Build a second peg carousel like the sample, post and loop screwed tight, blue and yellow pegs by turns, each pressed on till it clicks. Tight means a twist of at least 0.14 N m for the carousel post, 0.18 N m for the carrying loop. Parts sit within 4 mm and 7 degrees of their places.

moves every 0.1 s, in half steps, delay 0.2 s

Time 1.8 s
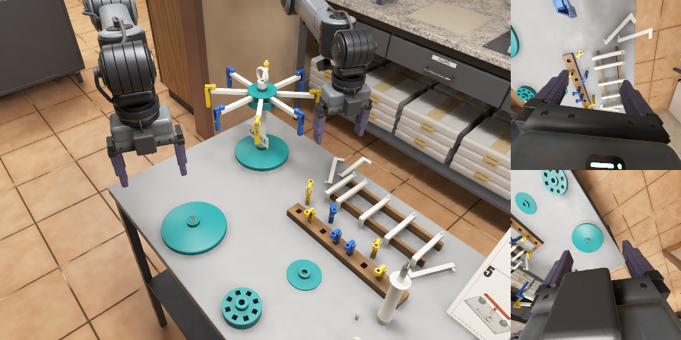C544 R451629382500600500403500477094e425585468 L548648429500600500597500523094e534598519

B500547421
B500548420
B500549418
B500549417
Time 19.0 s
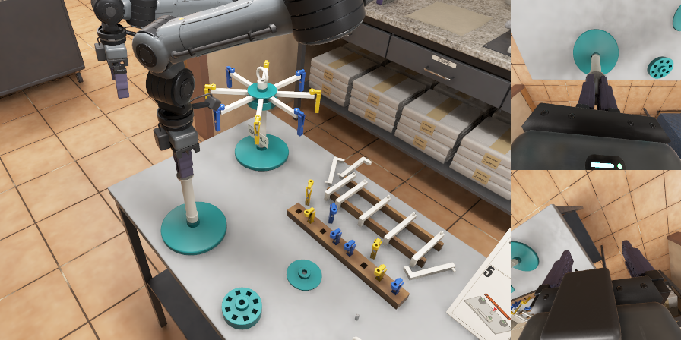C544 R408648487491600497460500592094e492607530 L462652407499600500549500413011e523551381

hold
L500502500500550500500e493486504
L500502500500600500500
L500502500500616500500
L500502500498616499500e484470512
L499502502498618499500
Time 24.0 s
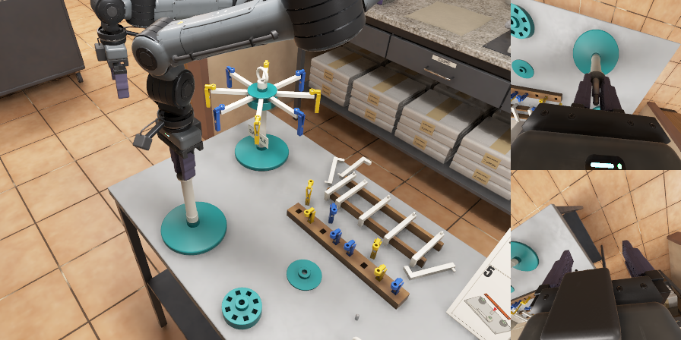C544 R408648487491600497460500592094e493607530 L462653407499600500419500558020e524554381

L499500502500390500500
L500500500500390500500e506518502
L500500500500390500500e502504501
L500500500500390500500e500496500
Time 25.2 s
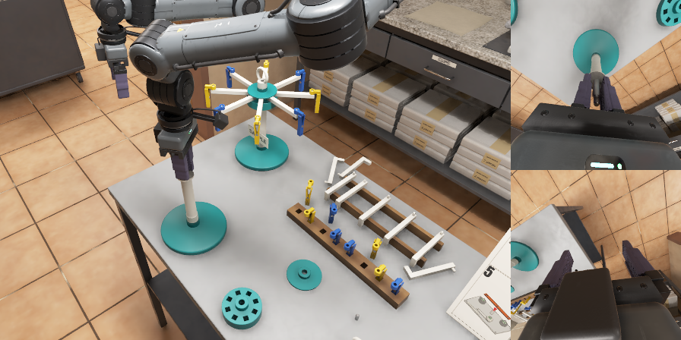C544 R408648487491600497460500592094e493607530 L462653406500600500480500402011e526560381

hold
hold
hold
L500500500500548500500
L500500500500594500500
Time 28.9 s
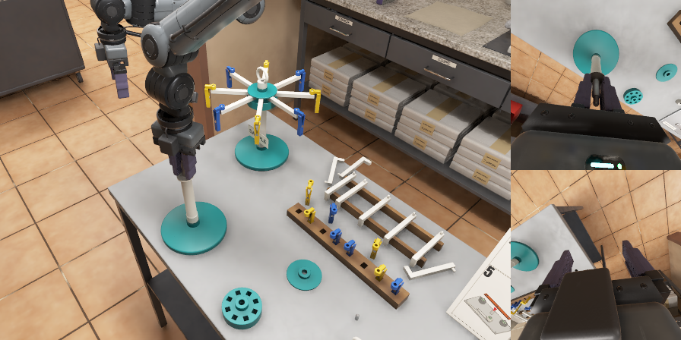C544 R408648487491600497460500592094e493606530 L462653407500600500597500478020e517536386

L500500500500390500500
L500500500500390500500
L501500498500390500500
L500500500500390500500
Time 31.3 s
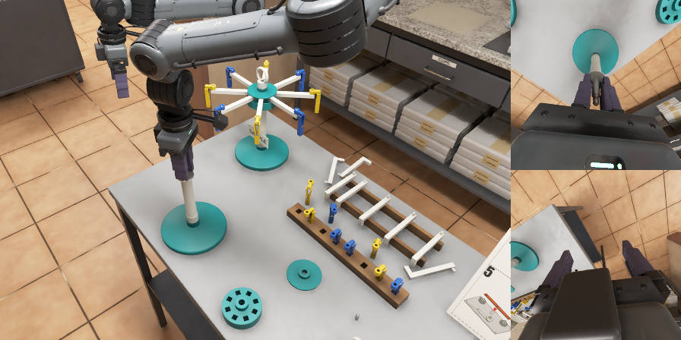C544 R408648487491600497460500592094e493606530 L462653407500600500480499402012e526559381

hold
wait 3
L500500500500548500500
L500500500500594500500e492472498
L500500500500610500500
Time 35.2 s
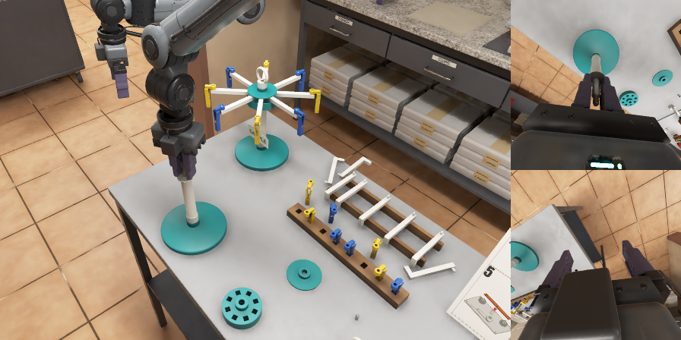C544 R408648487491600497460500592094e493607530 L462654407500600500599500488020e517537386

L500500500500390500500
L500502500500390500500
L500502500500390500500
L500500500500390500500
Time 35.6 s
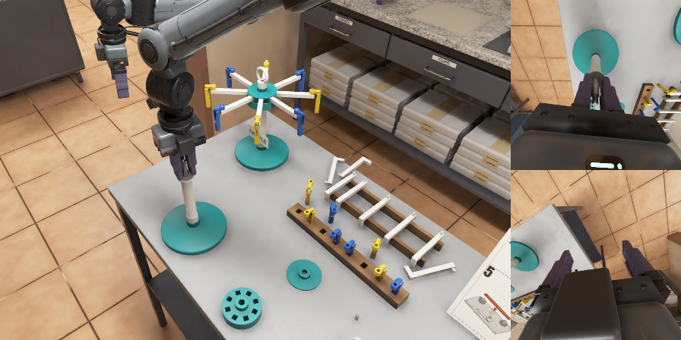C544 R408648487491600497460500592094e493607530 L462654407500600500575500566020e520544383

L500500500500390500500
L500500500500390500500
L500500500500388500500e509522497
L500500500500388500500
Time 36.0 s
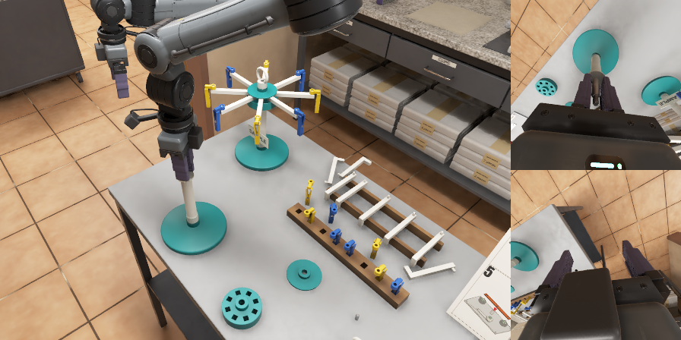C544 R408648487491600497460500592094e493607530 L462654407500600500511500599020e522549382

L500500500500390500500
L500502500500390500500
L500500500500390500500
L500500500500390500500
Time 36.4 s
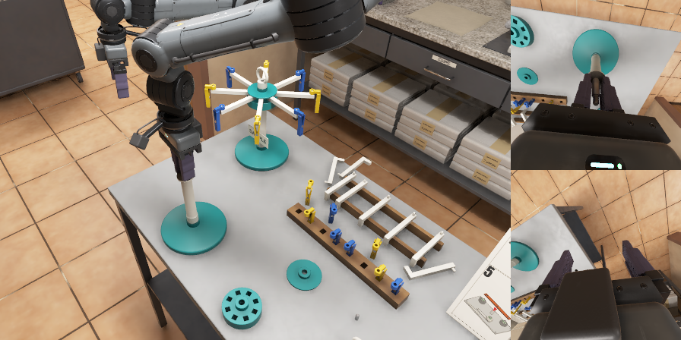C544 R408648487491600497460500592094e493606530 L463654407500600500426500567020e525556381

L500500500500388500500e504518501
L500500500500388500500e500504500
L499500502500390500500e498498501
L500500500500390500500e498496501
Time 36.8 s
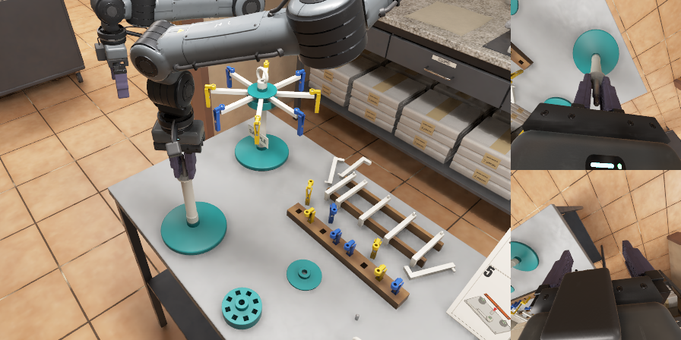C544 R408648487491600497460500592094e493607530 L463654407500600500401500488020e526559381

L500500500500390500500
L500500500500390500500e500500500
L500500500500396500480
L498498499500434500500
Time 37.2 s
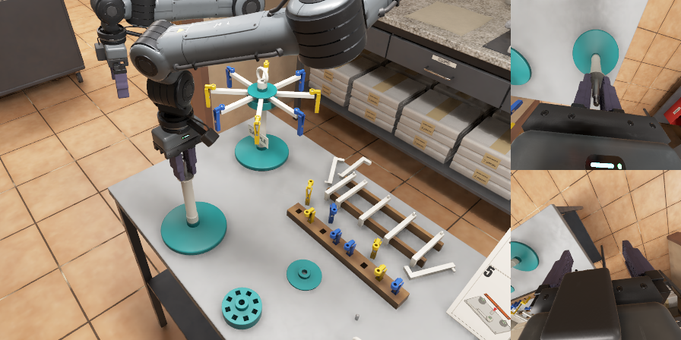C544 R408648487491600497460500592094e493607530 L462654407500600500442500418020e526560381

L500500500500474500500
hold
hold
hold
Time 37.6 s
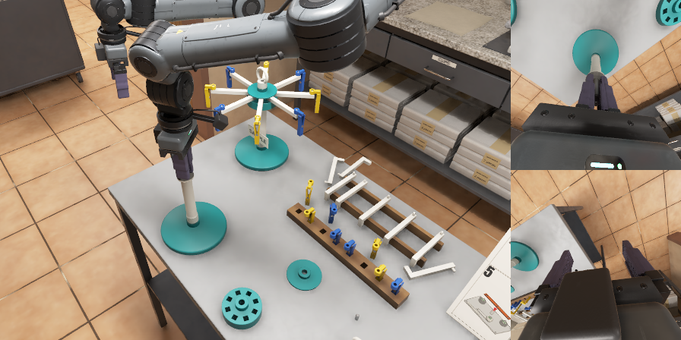C544 R408648487491600497460500592094e493607530 L462654406500600499479499402011e526561381

hold
L500502500500546500500
L500502500500594500500e494478498
L500502500500610500500
L499502502500612500500
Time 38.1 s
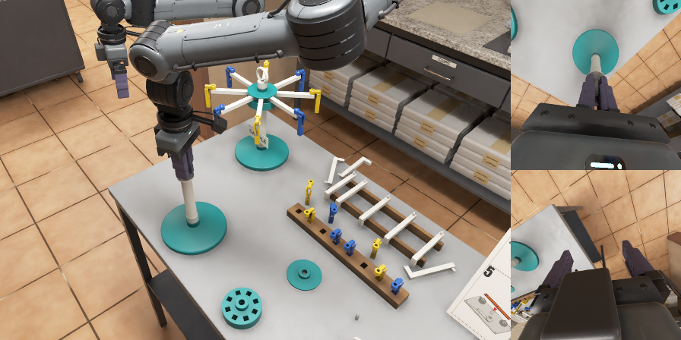C544 R408648487491600497460500592094e493606530 L462654406500600500447500415011e525558381

L502502501500612500500
L500502500500612500500e491472502
L500502500500610500500
L501502502500610500500
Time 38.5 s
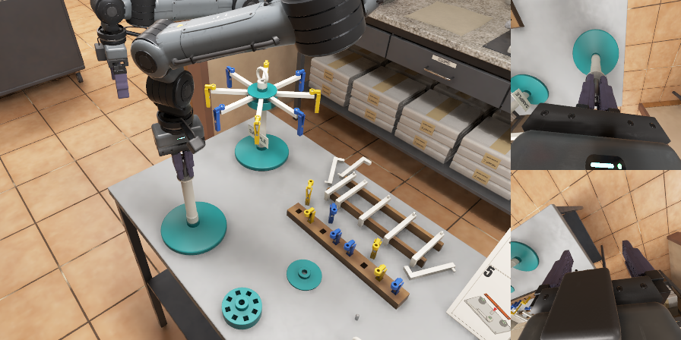C544 R408648487491600497460500592094e493606530 L462654406500600500404500473011e524555381

L501502502499612502500
L500502500500612500500e488468507
L500502500500612500500
L502502501499610502500
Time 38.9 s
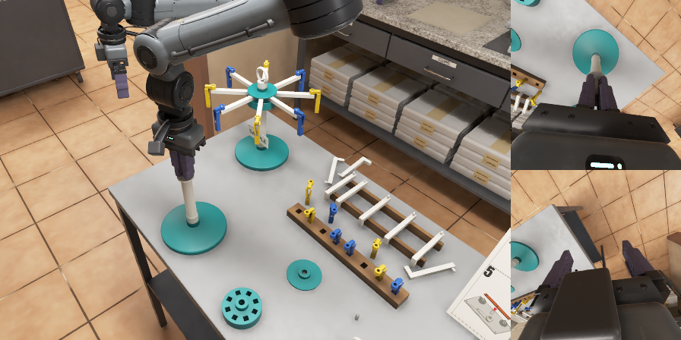C544 R408648487491600497460500592094e493606530 L462654406500600500422500563011e521547382

L502502501499610502500
L500502500498612501500
L500502500499612502500
L500502500499612502500e492484506
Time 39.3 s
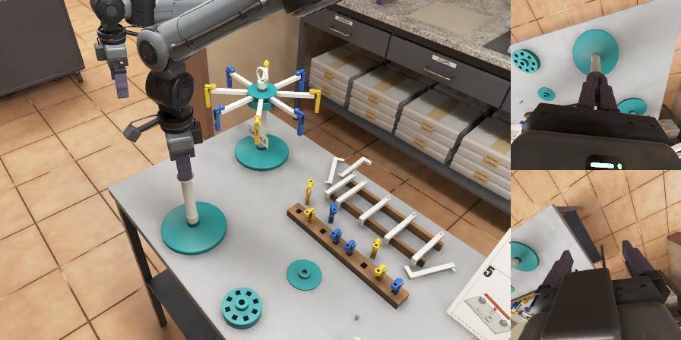C544 R408648487491600497460500592094e493607530 L462654407500600500495500600011e519541384

L502502501499612502500e500494500
L500502500500610500500e502502501
L500502500500610500500e502502501
L502502501499612502500e499500498
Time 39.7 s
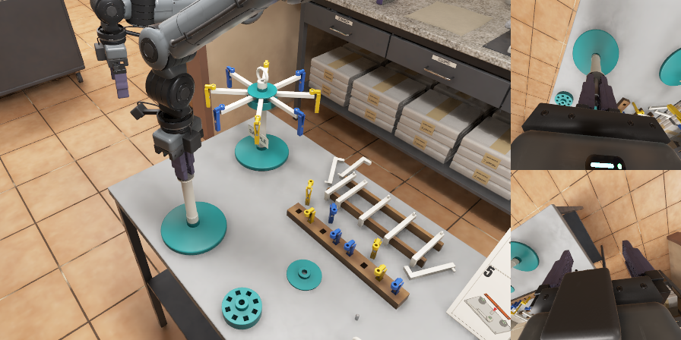C544 R408648487491600497460500592094e493607530 L462654407500600500572500570011e518539385

L500502500500612500500
L500502500500610500500
L502502501500610500500
L502502501500604500514
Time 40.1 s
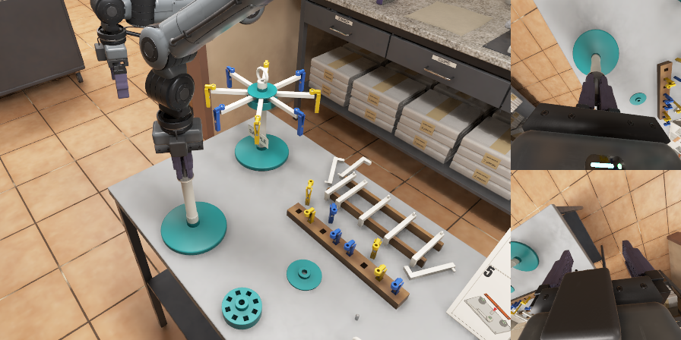C544 R408648487491600497460500592094e493606530 L462654407500600500600500492011e516536387

L502502501500564500509
L500502500500522500500
hold
hold
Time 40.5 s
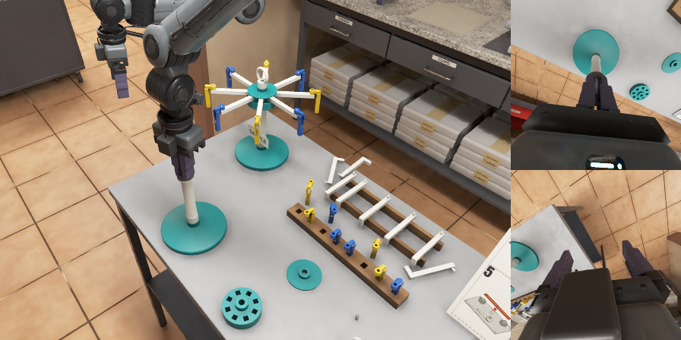C544 R408648487491600497460500592094e493606530 L462654407500600500584500446011e515533389

hold
L500498500500492500527
L500500500500452500500
L500500500500410500500
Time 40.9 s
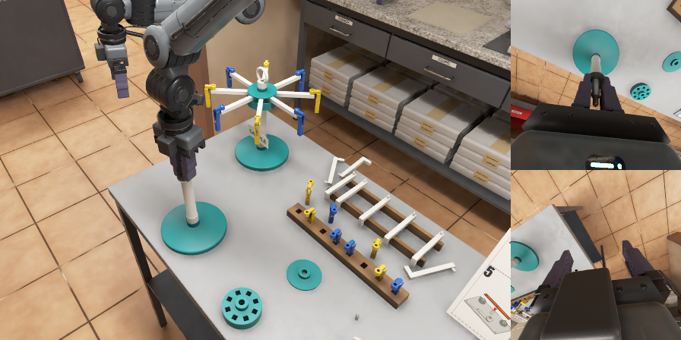C544 R408648487491600497460500592094e493606530 L462654407500600500585500447020e515533389

L500500500500394500500
L500500500500390500500
L500500500500390500500
L500500500500390500500
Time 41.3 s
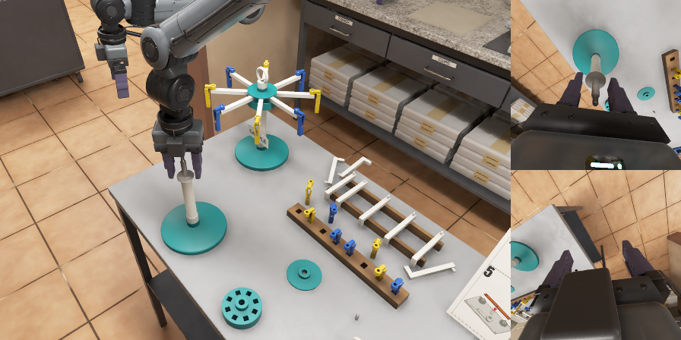C544 R408648487491600497460500592094e493606530 L462654407500600500600500509047e517537386

L499500502500390500500
L500500500500390500500
L500500500500390500500
L500502500500388500500
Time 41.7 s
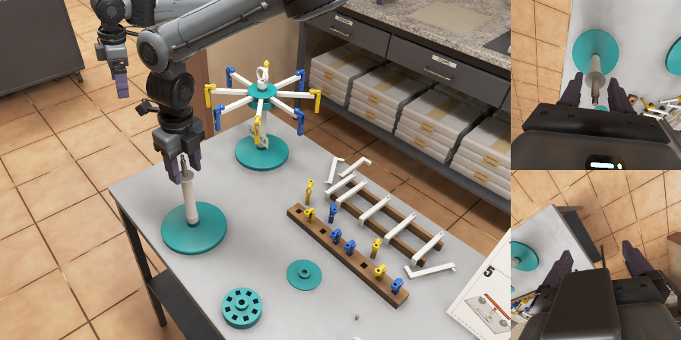C544 R408648487491600497460500592094e493606530 L462654407500600500551500586047e521545382

L500502500500390500500
L500500500500390500500
L500500500500390500500e509520497
L500500500500390500500
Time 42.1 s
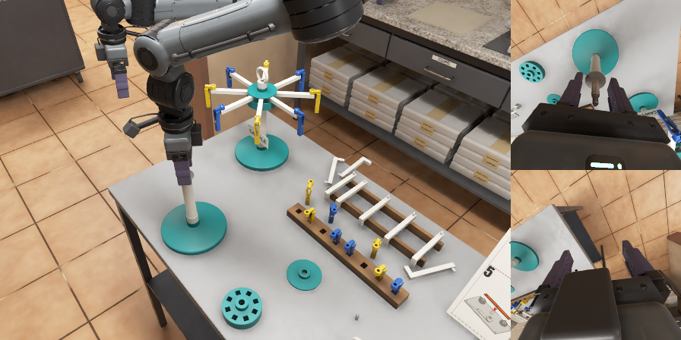C544 R408648487491600497460500592094e493606530 L462654407499600500470500595047e523552381

L500500500500388500500
L500500500500388500500
L500504500500390500500
L500506500500390500500
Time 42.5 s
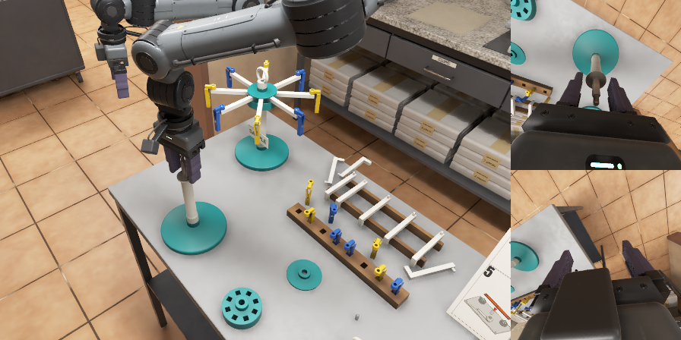C544 R408648487491600497460500592094e493606530 L462654407499600500408500540047e525557381

L500508500500390500500e503514503
L500510500500390500500e499504504
L500510500500390500500e501512504
L499510502500390500500e499506504
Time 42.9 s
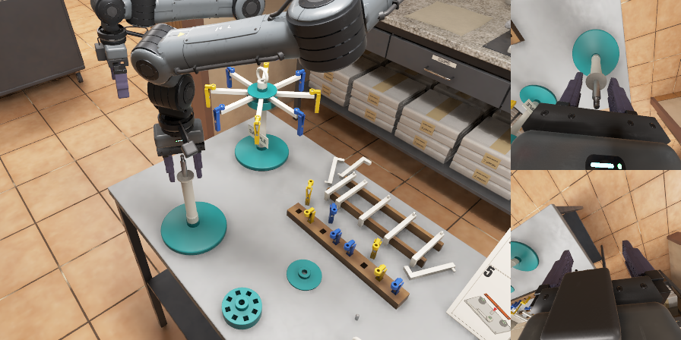C544 R408648487491600497460500592094e493606530 L462656406500600499409499459047e526561381

L499506502500388500500e501508502
L498502499500396500484e499502502
L502502499502434501500
L500500500500474500500
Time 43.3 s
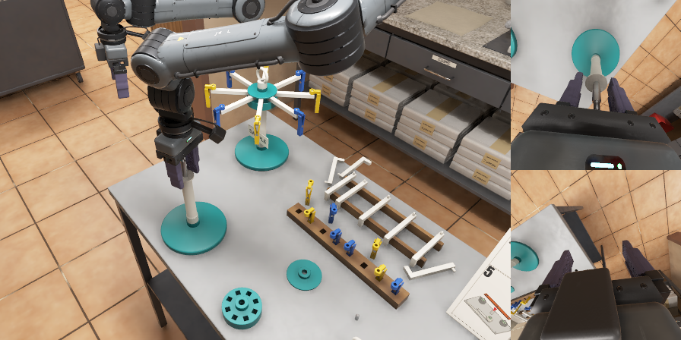C544 R408648487491600497460500592094e493607530 L462657407500600499460499408047e526562382

L500500500500494500500
hold
hold
hold
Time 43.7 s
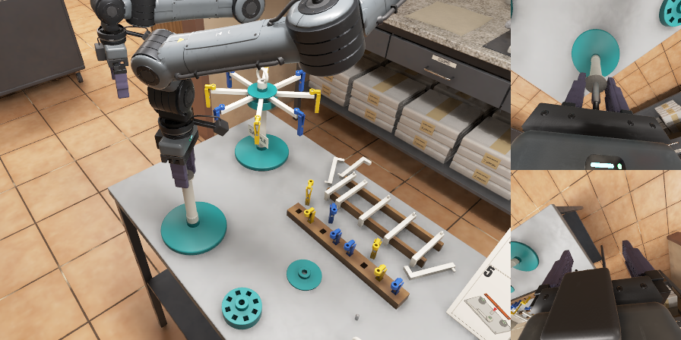C544 R408648487491600497460500592094e493607530 L462657406500600500480499402037e526563382

L500500500500500500492
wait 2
L500500500500550500500e494484498
L500502500500600500500
L502502501500616500500
L502502501500616500500
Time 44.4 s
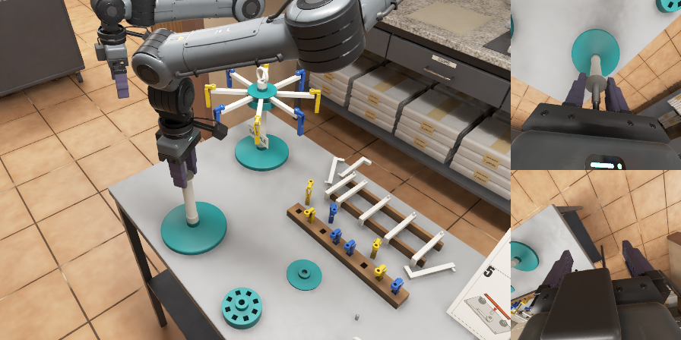C544 R408648487491600497460500592094e493607530 L462657406500600500446500416037e525560382

L500502500498616499500e486470504
L500502500498616499500
L500502500498616499500
L502502501500616500500
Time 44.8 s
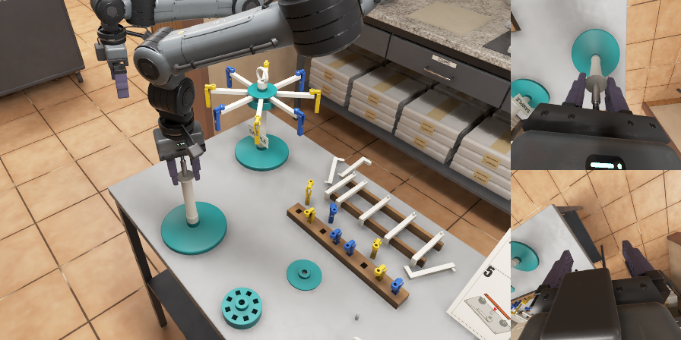C544 R408648487491600497460500592094e493606530 L462657406500600500401500489037e523554382

L502502501500618500500
L500502500498618499500e486464511
L500502500498616499500
L500502500498616499500
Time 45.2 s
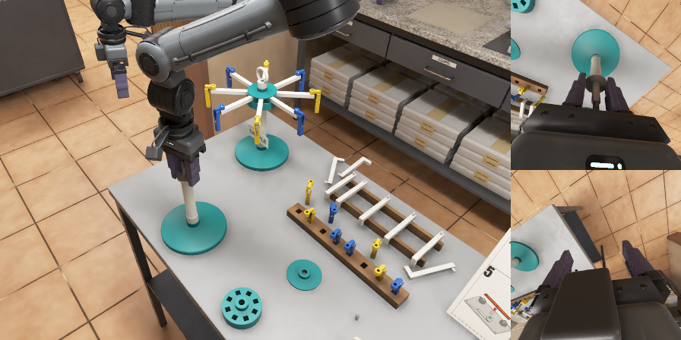C544 R408648487491600497460500592094e493606530 L462657407500600500429500570037e520548383

L502502501498616499500
L502502501498616499500
L500502500498618499500e492480512
L500502500498618499500e498494506
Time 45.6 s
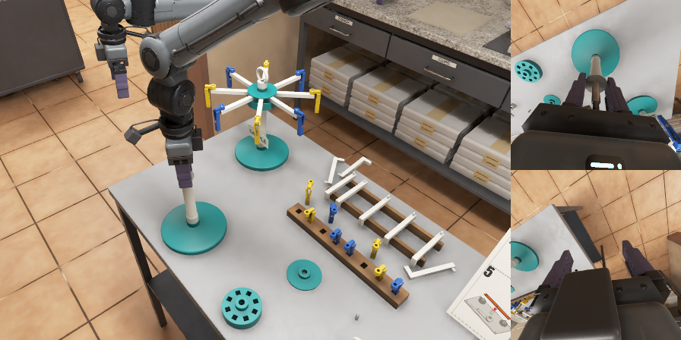C544 R408648487491600497460500592094e493606530 L462657407500600500498500600037e518543385

L500502500498616501500e498500501
L500502500499616502500e500496500
R500500500 L500502500499616502500e498500499
L500502500498616501500e498502501
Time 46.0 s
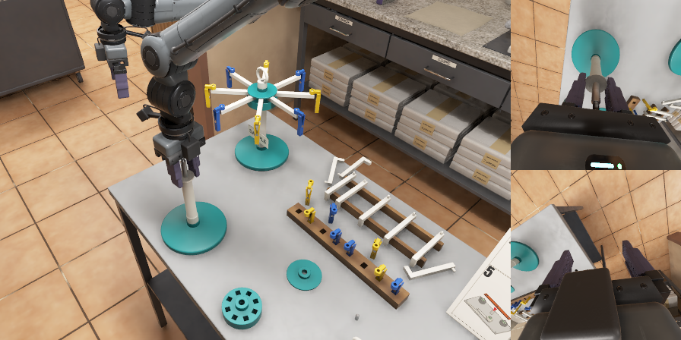C544 R408648487491600497460500592094e493607530 L462657407500600500583500556037e517540386

L500502500498618501500
L501502502500616500500
L501500502501592498500
L501500502500562500500
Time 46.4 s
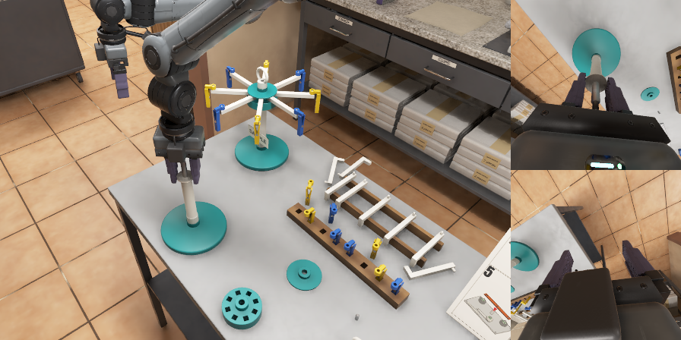C544 R408648487491600497460500592094e493606530 L462657406499600500597501475038e515538388

L501500502500536500500
L502500501500518500500
hold
hold
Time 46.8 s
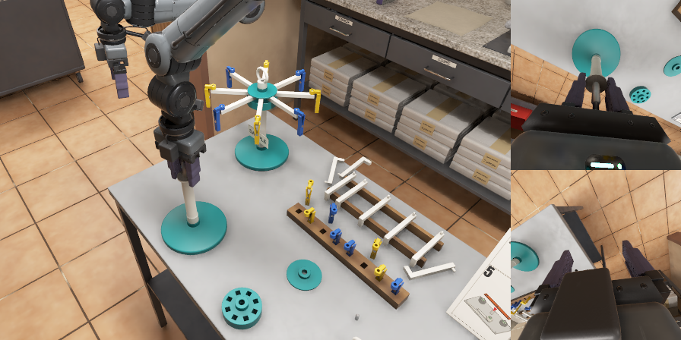C544 R408648487491600497460500592094e493606530 L462658407499600500585501448037e514535390

L500500500501504498515
L500500500501504498511
hold
hold
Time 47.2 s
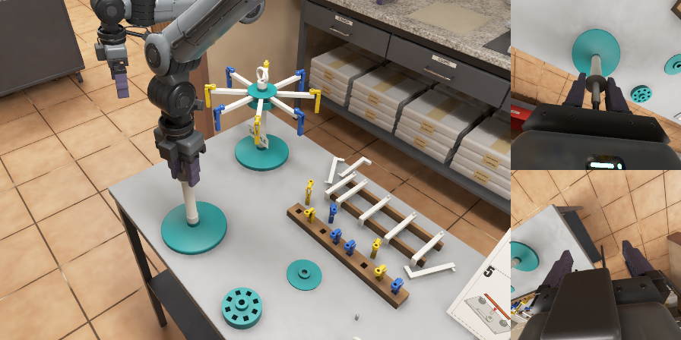C544 R408648487491600497460500592094e493606530 L462658407500600500585500447037e514535390

hold
hold
hold
hold
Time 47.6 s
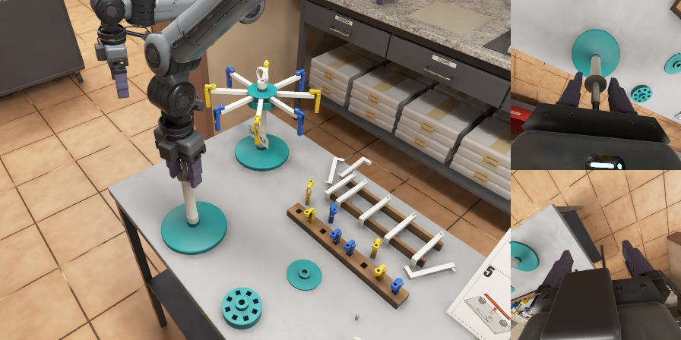C544 R408648487491600497460500592094e493606530 L462658407500600500584500446048e514535390

L500490500
L500478500
L500460500
L501444498500500500503
L504420493500494500500
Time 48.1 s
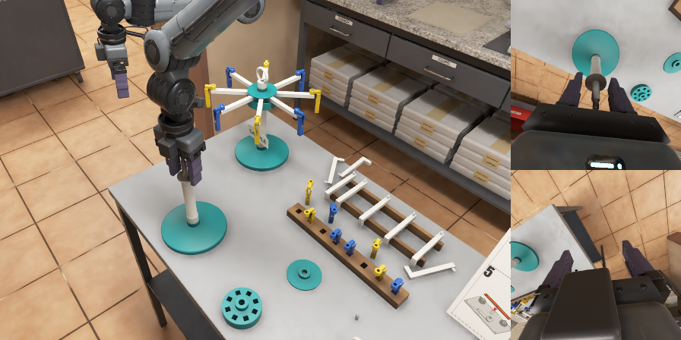C544 R408648487491600497460500592094e493606530 L462654407500600500584500446048e515532389

L509404484500484500500
L524418455500464500500
L542446425500444500495e565478436
L552474409501430498500e578512423
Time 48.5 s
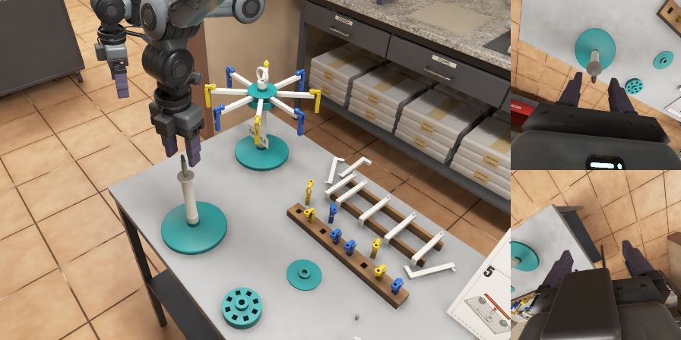C544 R408648487491600496460500592094e493606530 L463639405499600500587500450051e519522385

L553496407501426498500e575526431
L550520411500424500505e570542440
L547536414500422500500e563552450
L545550420500420500500e550546465
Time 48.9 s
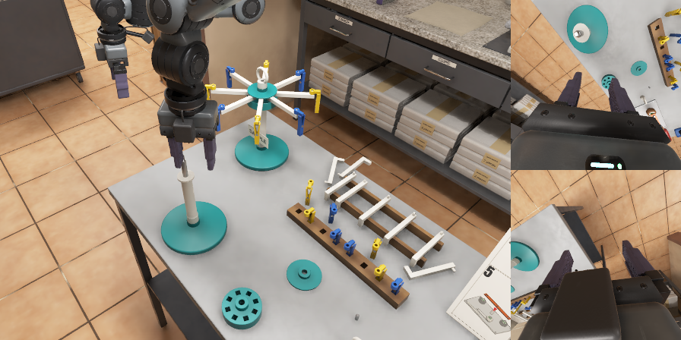C544 R408648487491600496460500592094e493607530 L474631387500600500600500497051e535522371

L540558429500420500500
L536568436500420500500
L533576441500420500500
L531584447500422500500
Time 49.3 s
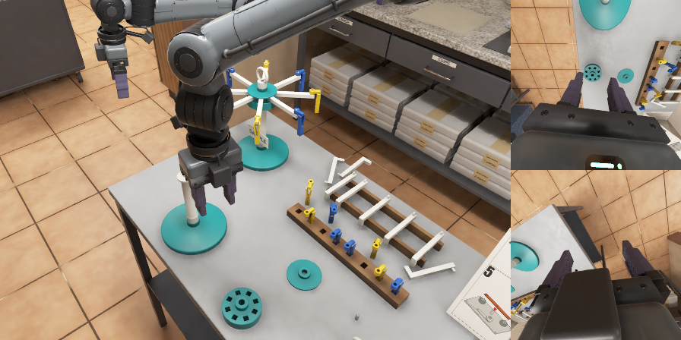C544 R408648487491600496460500592094e493607530 L485643368500600500579500561046e548535361

L525588453500422500500
L522596461500424500500
L517600470498428501500
L513598479498434501500
